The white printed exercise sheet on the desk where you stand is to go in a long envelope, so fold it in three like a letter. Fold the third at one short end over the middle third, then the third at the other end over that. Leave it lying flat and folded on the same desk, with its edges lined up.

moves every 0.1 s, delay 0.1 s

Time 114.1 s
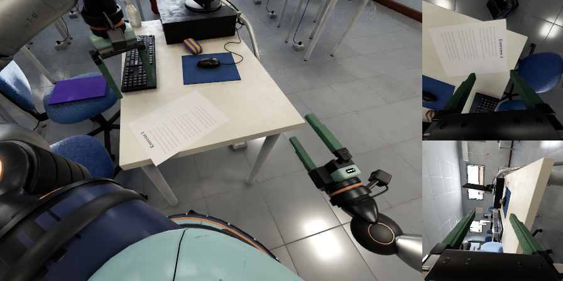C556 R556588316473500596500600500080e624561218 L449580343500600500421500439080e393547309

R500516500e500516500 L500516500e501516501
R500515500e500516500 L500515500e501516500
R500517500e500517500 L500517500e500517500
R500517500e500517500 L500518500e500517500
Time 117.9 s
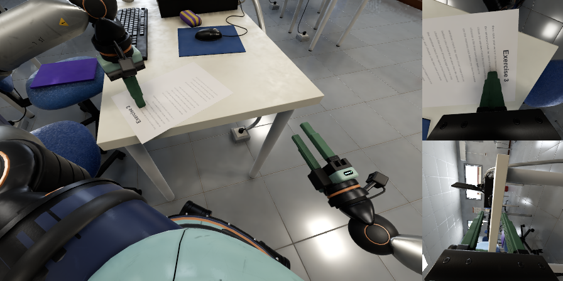C556 R557590316473500596500600500040e624562218 L450589337500600500422500437000e390548306

L500503500
hold
hold
L499502500
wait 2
L505502500500502500500
L513502500500504500500
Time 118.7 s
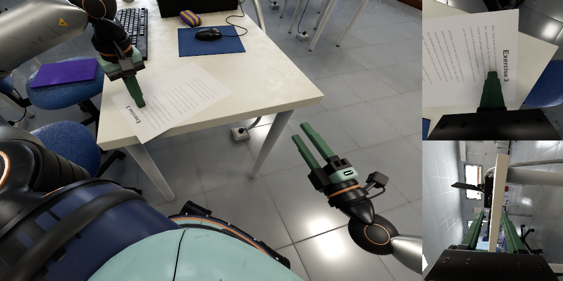C556 R557590316473500596500600500040e624562218 L451589338500600500422500438000e391548306

L521502500500506500500
L526502501500507500500
L528502501500508500500
L528502501500508500500
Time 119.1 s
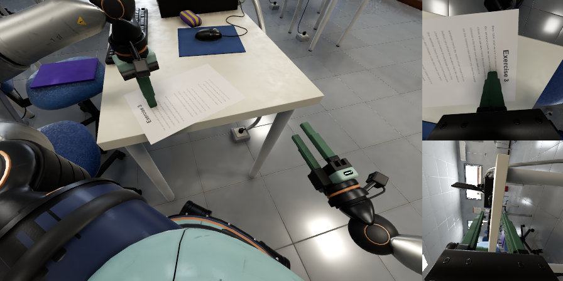C556 R557590316473500596500600500040e624562218 L461589338500600500416500446000e397547314

L529502501500508500500
L529502501500509500500
L529502501500509500500
L528502501500508500500
